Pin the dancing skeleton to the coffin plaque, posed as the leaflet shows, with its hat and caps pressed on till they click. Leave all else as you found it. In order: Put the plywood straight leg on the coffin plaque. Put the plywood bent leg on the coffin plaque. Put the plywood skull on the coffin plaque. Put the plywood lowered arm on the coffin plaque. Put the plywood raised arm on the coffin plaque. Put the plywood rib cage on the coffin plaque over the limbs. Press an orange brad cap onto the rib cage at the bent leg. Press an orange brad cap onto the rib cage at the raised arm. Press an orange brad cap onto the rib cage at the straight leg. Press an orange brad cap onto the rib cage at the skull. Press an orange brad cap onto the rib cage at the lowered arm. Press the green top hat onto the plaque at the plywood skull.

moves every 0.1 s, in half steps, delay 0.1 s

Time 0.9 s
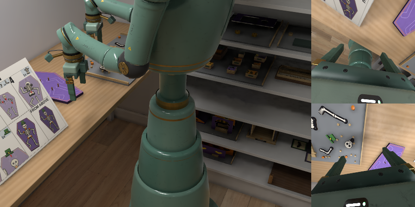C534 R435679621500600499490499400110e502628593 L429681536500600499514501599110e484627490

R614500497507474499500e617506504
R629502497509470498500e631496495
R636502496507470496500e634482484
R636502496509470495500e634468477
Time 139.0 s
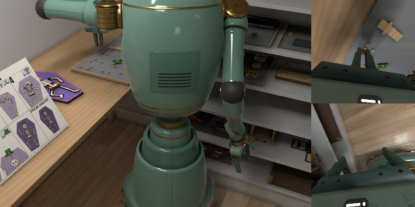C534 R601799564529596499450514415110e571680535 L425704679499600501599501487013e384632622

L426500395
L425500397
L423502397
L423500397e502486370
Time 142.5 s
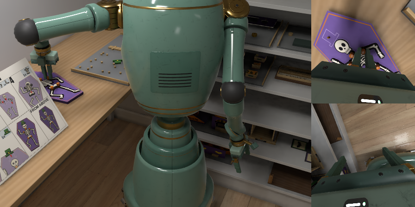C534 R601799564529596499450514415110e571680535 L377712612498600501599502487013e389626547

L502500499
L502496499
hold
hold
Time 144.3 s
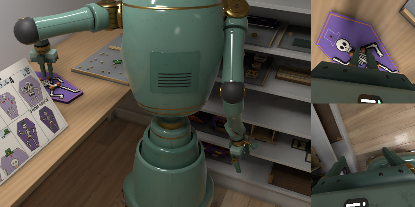C534 R601799564529596499450514415110e571680535 L377709613499600501599501486021e389625547

L524480551500522500500
L538492571498532501500
L555500584498542501500e460512583
L569500589500548500500e463518592
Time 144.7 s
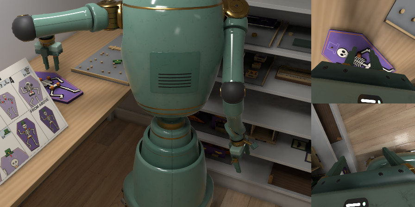C534 R601799564529596499450514415110e571680535 L382704622499600501596501471039e385624554

L580498588502550499500
L589496583502550499500
L593496574500550500500
L598498564499550498500
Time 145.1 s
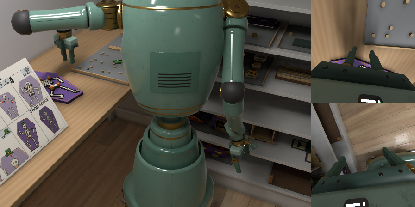C534 R601799564529596499450514415110e571680535 L399704641499600501579502439039e378627575

L607498554499550498500
L614498546502550499500
L625498537502550499500e518512621
L629498528500548500500e528508627
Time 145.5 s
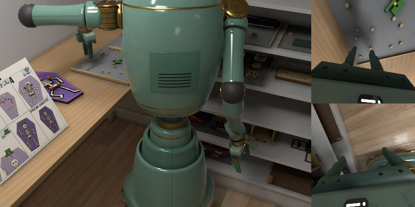C534 R601799564529596499450514415110e571680535 L421704653499600501551501414039e377630599

L618500520500544500500
L601508512500536500500
L571518503501524497500
L544524500501514497500
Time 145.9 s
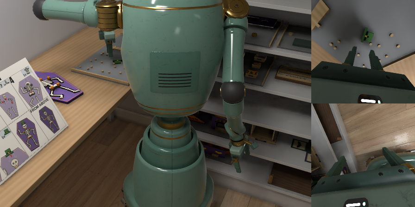C534 R601799564529596499450514415110e571680535 L446705658499600501522501402039e385632624

L520526498
L506524499500502500500
L501516502
L501508502
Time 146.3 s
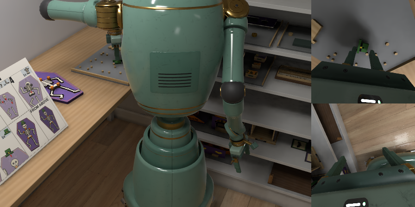C534 R601799564529596499450514415110e571680535 L452710658500600501515501401039e388635629

hold
hold
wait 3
L500502500
L500506500
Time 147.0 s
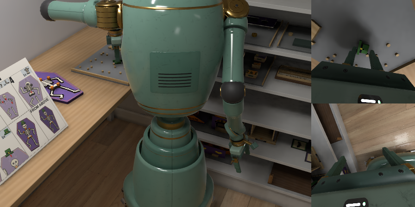C534 R601799564529596499450514415110e571680535 L452711658500600501515501401039e388636630

L501510502
L501510502
L503510501
L500510500
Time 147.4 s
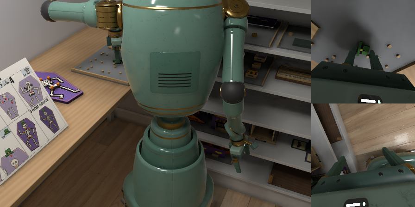C534 R601799564529596499450514415110e571680535 L452713658500600501515501401039e389637630

hold
L500504500
hold
L500500500500500500461
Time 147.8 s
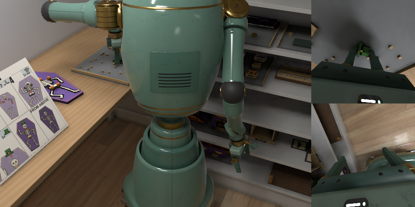C534 R601799564529596499450514415110e571680535 L452715658500600501515501401039e389638630

hold
hold
hold
L502498499
L502494499
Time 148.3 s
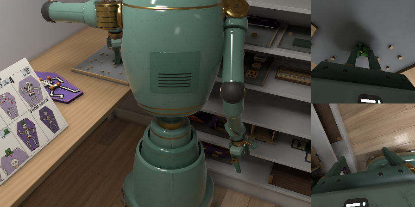C534 R601799564529596499450514415110e571680535 L452715658500600501515501401031e389638630

L502492499
hold
hold
hold
L500488500
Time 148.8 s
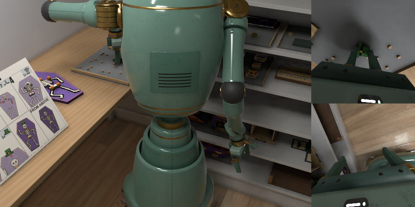C534 R601799564529596499450514415110e571680535 L452714658500600501515501401031e389637630

L497476499
L493462499500494500500
L486456499500488500500
L468466500500476500500
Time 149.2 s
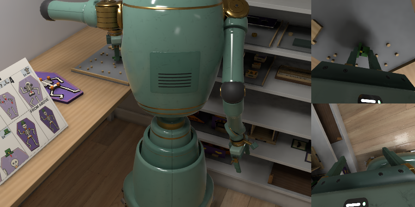C534 R601799564529596499450514415110e571680535 L451709658500600501517501401031e388635629

L448482502500462500500
L429494501500446500500
L419500500500434500500
L414500498500428500500
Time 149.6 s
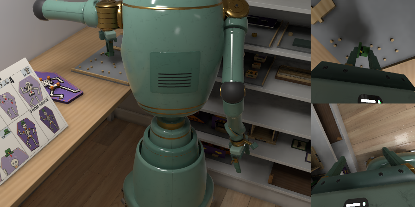C534 R601799564529596499450514415110e571680535 L441704659500600501542501409031e383632620

L413498497498428501500
L415498496498428501500
L418498494500428500500
L421498490500426500500
